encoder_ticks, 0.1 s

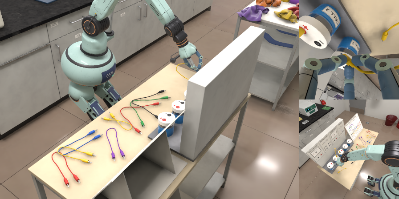R joints 0 18 108 -147 -15 38, 572 35 129, 52 14 -84, -35 93 -6, 9, tips 0 -13 144, 10 8 144, -10 6 144. Torso joints 205. Base. Camera 1004 -1303 984, -37 70 -61, 88 48 2
2048,2250,3273,379,1881,2483,9,0,-13,144,10,8,144,-10,6,144,205,0,0,2048

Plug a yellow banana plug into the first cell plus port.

2059,2249,3245,385,1822,2560,0,0,-10,143,5,3,142,-5,3,142,205,0,0,2048
